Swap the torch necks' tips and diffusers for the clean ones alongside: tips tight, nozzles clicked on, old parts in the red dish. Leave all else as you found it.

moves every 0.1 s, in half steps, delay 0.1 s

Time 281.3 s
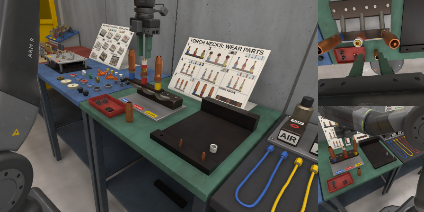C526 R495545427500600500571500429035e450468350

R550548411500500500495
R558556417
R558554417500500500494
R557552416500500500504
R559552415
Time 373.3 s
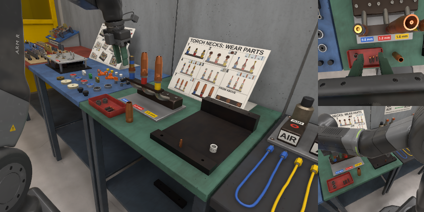C526 R473549449509599509571500429033e442472359

R529474555484502516500
R523508540490502511500
R515532521498500504505
R506538506
R503534501
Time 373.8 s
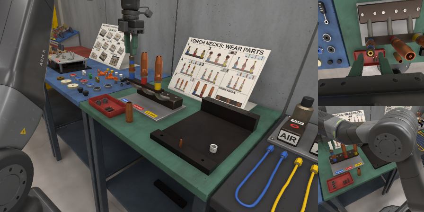C526 R479549459499600500571501429033e447481373

R502520499
R501508497500500500497
hold
hold
R501498497500500500507
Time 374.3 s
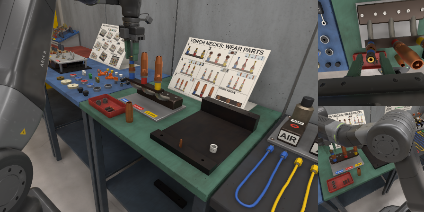C526 R479552460499600500571500429036e447482373

hold
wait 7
R498498497
hold
hold
hold
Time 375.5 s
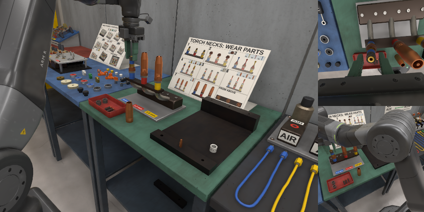C526 R478552460499600500571500429035e447482373

R501498497500500500479
hold
hold
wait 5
R501486497502500499490
R502468496
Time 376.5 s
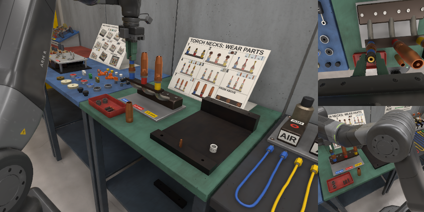C526 R479552460499600500571500429020e447482373

R494456490
R482456481
R462474467504500495500
R443508454513500486500
R435540448518500480500
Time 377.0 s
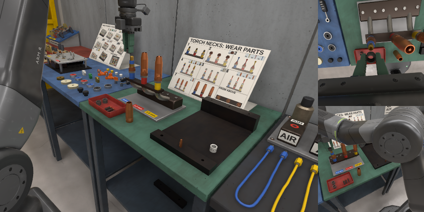C526 R471545454505600504570500429020e442474363

R438564448519500482500
R443578454519500482500
R444580459521500481500
R441576458519498482500
R442576455515498486500
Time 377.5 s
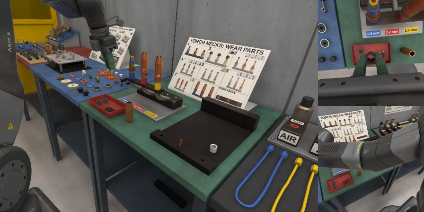C526 R456563443521596521570500429020e432466349

R449572460509500492500
R464560470
R480540482
R492518491
hold
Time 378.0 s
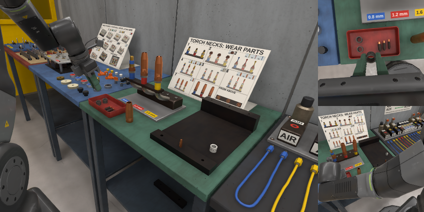C526 R446579436526593526571500429020e428467349

hold
hold
hold
R513512514
R526526529
R533542536
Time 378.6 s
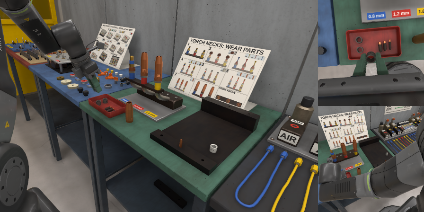C526 R449582439526593526571500429020e428469353

R531550533
R523556524502500499500
R514554513
R507544505
R505530501500500500514
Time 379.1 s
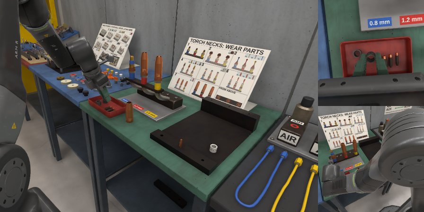C526 R454596445526593526571500429020e430476366

R504514500500500500508
R502504499
hold
hold
hold
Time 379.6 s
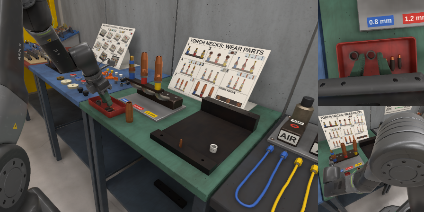C526 R454598445526593526571500429028e430477368

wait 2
R499474494
R496452489
R501452486
R513466486
R541472476
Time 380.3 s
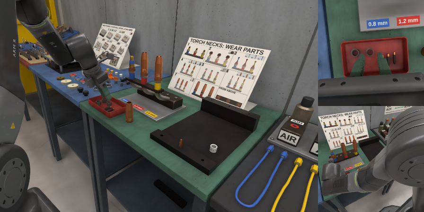C526 R456589443526593526571500429028e430473361

R569472464499500503505
R590474457498500504500
R597476453496500505503
R601478451492500507500
R599482447491500508504
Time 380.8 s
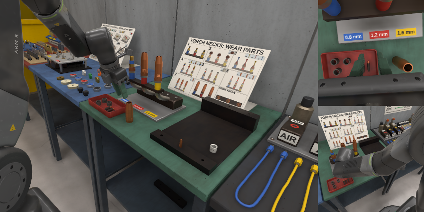C526 R480582431521595522571501430033e441468352

R594484443488500512500
R590488436485502514503
R580498423481502516500
R569508411480500517504
R568510410483500515500
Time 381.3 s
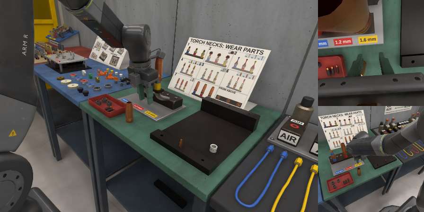C526 R500582413509599509571500429037e452467348

R573510416486500513500
R578510420489500509500
R581510425492502507500
R585504427495502503500
R590502432497500502500
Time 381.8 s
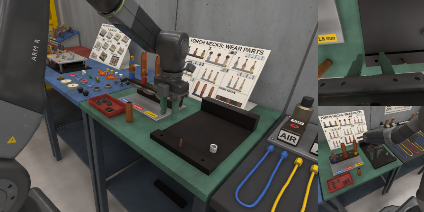C526 R521584392500600501570501429037e464469344

R592502435
R593504437
R592506439
R587508442
R566508455
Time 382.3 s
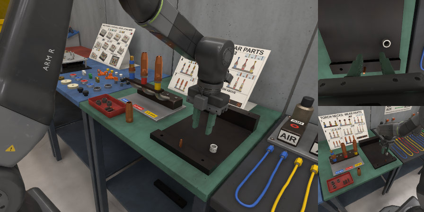C526 R546586376499600501570501429037e479473341

R543508470
R517506485
R504502495
hold
hold
hold
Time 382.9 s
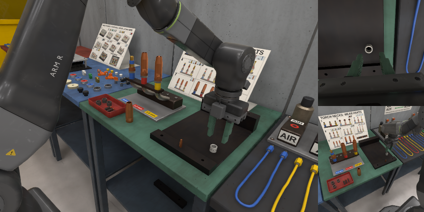C526 R552587371500600500570501429037e482475341

hold
R497498502
hold
R497498502
hold
hold
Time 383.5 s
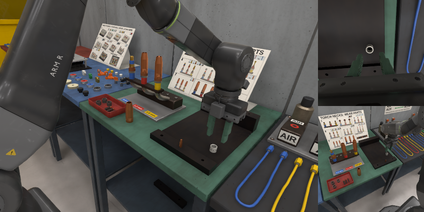C526 R551587372500600500570500429037e482475341

R498514501
R499530505
R499538505
R498538501
R497534499
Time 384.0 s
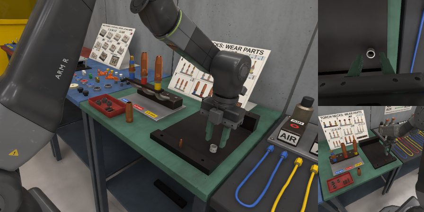C526 R552595373500600500570500429037e485478344

R497528499
R497516499
hold
hold
R499498498500500500477
hold
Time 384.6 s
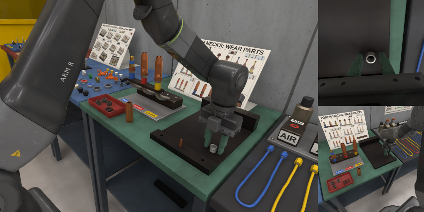C526 R551599373500600500570501429037e487479345

hold
hold
hold
hold
hold
R497498499500500500490
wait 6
R497482502
R492466507
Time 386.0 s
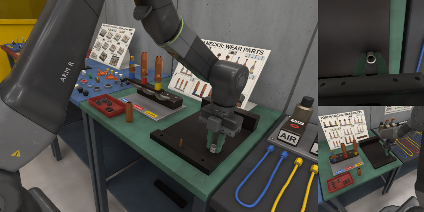C526 R551598373499600500570501429020e487479345

R475454521
R458450539
R443444554
R434440562
R431436564
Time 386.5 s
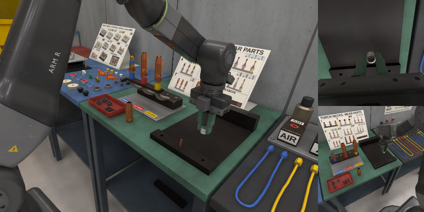C526 R540584384500600500570500429020e475473344

R431434564
R433432560
R435432559
R436430558
R435430556
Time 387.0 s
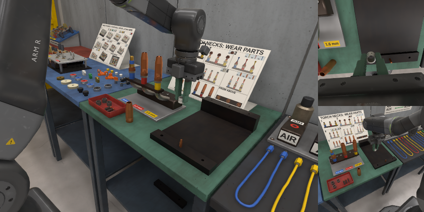C526 R523566401500600500570500429020e462468343

R434430554
R433430553
R432428554
R432428554
R434430557
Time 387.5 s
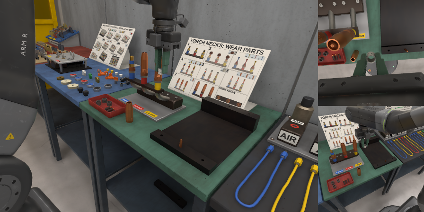C526 R505547416500600500570500429020e453466343

R438432564
R441446574
R443464584
R445480592
R450492596
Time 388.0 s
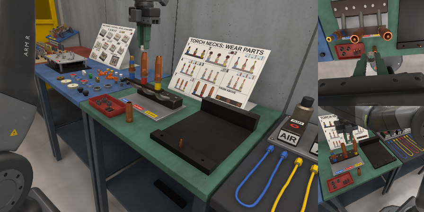C526 R490534438500600500570500429020e449470355

R451500595
R455506589
R464510570
R476512546
R487508521
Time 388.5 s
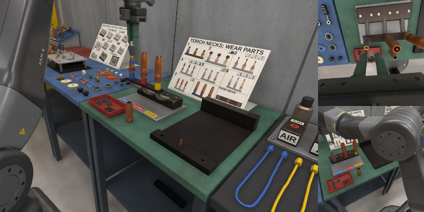C526 R479537460500600500570500429020e447481372

hold
hold
R502498496
hold
hold
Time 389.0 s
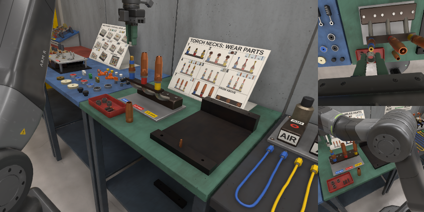C526 R479537460500600500570500429020e447481373

R502498496
R504498495
hold
hold
hold
R500520496
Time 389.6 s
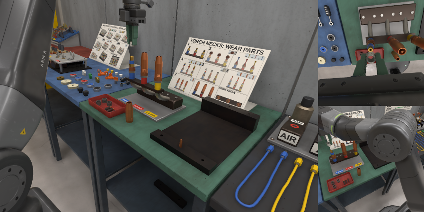C526 R480537460500600500570500429020e447481373

R498540497
R499538498
R499522498
R498514497
R498510497
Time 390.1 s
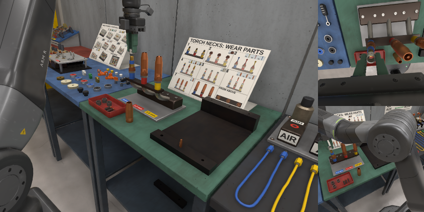C526 R479545460500600500570500429020e447481373

R501510497
R502510496
R501510497
R498508497
R499508498
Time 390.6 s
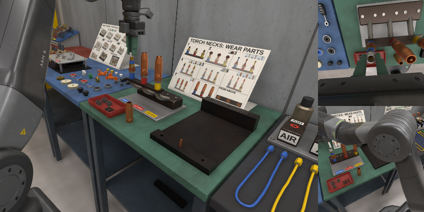C526 R479548460500600500570501429020e447481373

hold
hold
hold
R502504496
R502510496
R501514497
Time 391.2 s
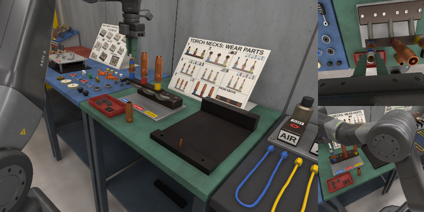C526 R479550460499600500570501429020e447482373

R501514497
R501512497
R501502497
hold
hold
R501500497500500500515
R501500497500500500512
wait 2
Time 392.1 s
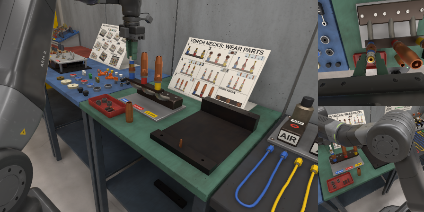C526 R479552460499600500570500429028e447482373

hold
hold
R500488496
R500470496
R498458480
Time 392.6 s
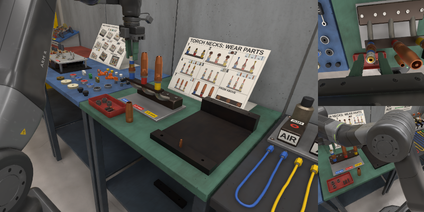C526 R479549460500600500570500429032e447481373

R495456456
R499468427500500500503
R506488404
R521512397500500500497
R538532402
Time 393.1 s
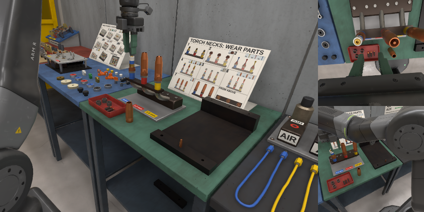C526 R479544443500600500570501429032e446470356

R550546406500500500493
R556552409
R560554412
R562554415
R560552416
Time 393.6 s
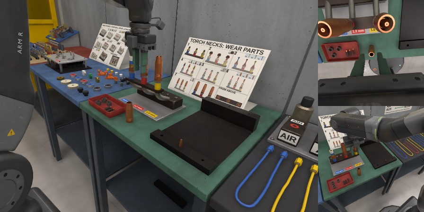C526 R493557419499600501570501429028e450465344

R560548416
R560546416
R560546416497500499503
R560546412
R559546410
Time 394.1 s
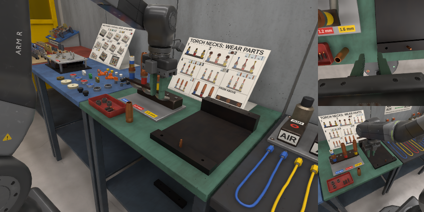C526 R509571397499600500571501429028e456465338

R559544410
R557542411499500498497
R548538423
R534532443
R518522467
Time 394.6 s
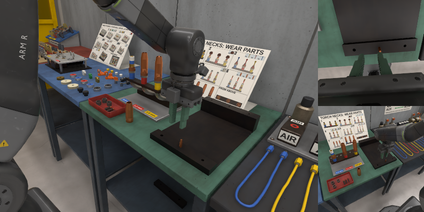C526 R524582374499600500571500429026e464466335

R506508487
hold
hold
hold
hold
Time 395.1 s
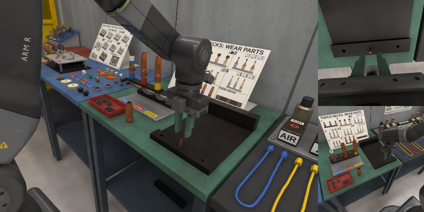C526 R525584372500600500571500429026e465466335

hold
hold
R497500499
R496500500
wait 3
R499514498
R499528498
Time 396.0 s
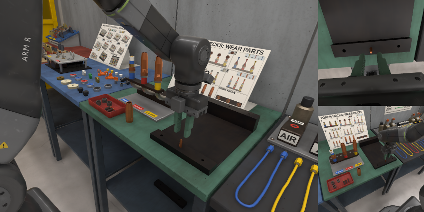C526 R525586372500600500571500429026e465466336

R499536498
R499536498
R500534500
R500528500
R499516498
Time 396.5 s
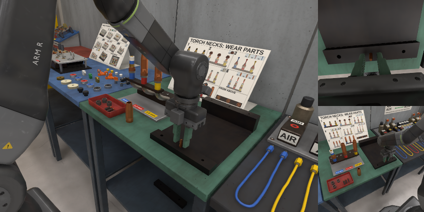C526 R525595372500600499571500429026e470469340

hold
hold
R499498498502500499474
hold
hold
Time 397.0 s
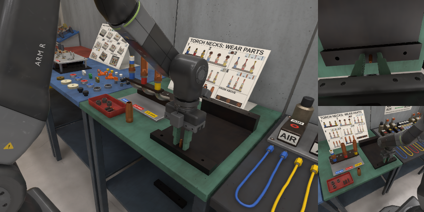C526 R525596372500600500571500429011e470469341

hold
hold
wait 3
R500482500
R498466504
R489458518500500500500
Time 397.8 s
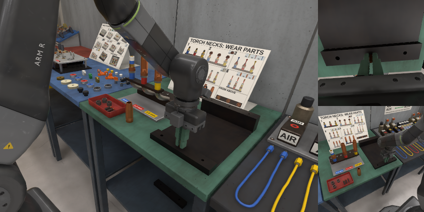C526 R525594372500600500571500429007e468468339

R477458536
R465452560
R455446575500498500500
R450442580500496500500
R448440581501492502500
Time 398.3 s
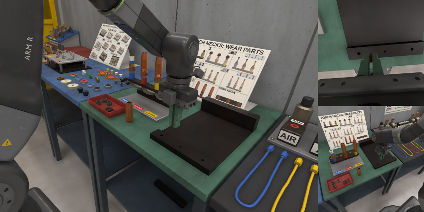C526 R518581386500600500571499430007e460466340

R449438579501488502500
R448438577501486502500
R448438574501482502500
R448436570500480500500
R447434568500476500500
